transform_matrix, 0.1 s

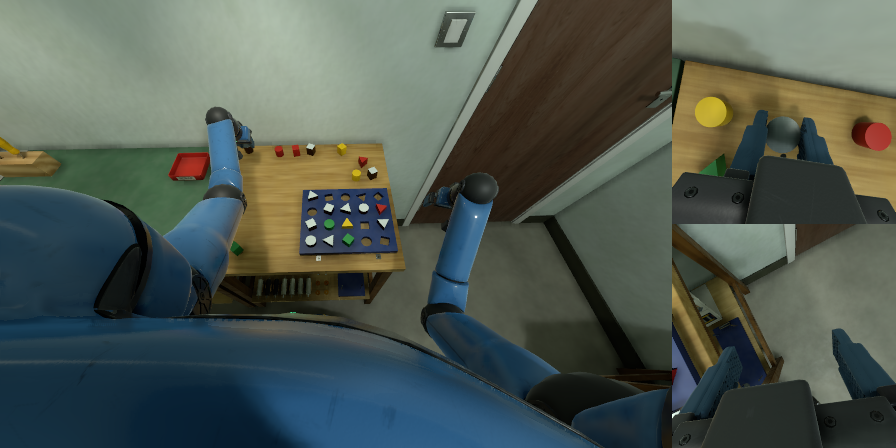R 586 -214 880, 43 0 -90, 0 -100 0, 94. L 720 561 849, 49 15 -86, 28 -96 0, 33. Base. Camera 95 18 1486, 48 13 -87, 25 -97 0
right matrix: 0.901 -0.002 0.433 0.586 0.000 -1.000 -0.005 -0.214 0.433 0.004 -0.901 0.880; gripper: 0.094
left matrix: 0.823 0.281 0.494 0.720 0.239 -0.960 0.147 0.561 0.515 -0.003 -0.857 0.849; gripper: 0.033
base: 0.000 0.000 0.000

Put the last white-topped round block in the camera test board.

right matrix: 0.901 -0.002 0.433 0.586 0.000 -1.000 -0.004 -0.215 0.433 0.004 -0.901 0.880
left matrix: 0.824 0.280 0.493 0.709 0.239 -0.960 0.145 0.520 0.514 -0.002 -0.858 0.871; gripper: 0.000
